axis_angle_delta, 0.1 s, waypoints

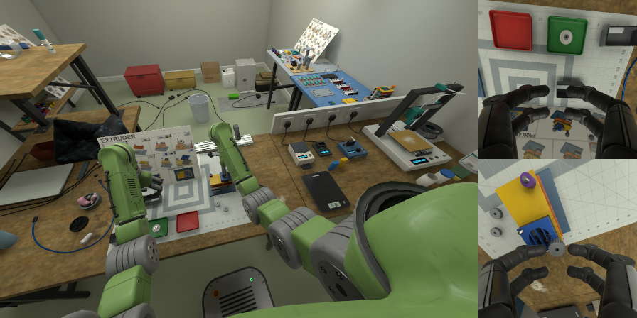R 572 -127 109, -6 -13 -99, 91 -42 0, 29, tips 19 -22 131, 18 22 131, -18 22 130, -18 -22 130. L 538 249 138, 0 0 -100, 2 100 0, 22, tips 18 19 131, 18 -19 130, -18 -19 130, -18 18 130. Base. Camera 108 -21 787, 60 -19 -78, -29 -96 0

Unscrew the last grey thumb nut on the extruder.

right position: -0.1 0.0 -0.1; rotation: 0.11 -0.05 0.99 0.5; gripper: 2.9; thumb: 0.0 0.0 0.0; index: 0.0 0.1 0.0; middle: 0.0 0.0 0.0; ring: 0.0 0.0 0.0
left position: 0.0 0.0 0.0; rotation: 0.13 -0.28 -0.95 0.2; gripper: 2.1; thumb: 0.0 0.0 -0.1; index: 0.0 0.0 0.0; middle: 0.0 0.0 0.0; ring: 0.0 0.0 0.0
base: 0.0 0.0 0.0
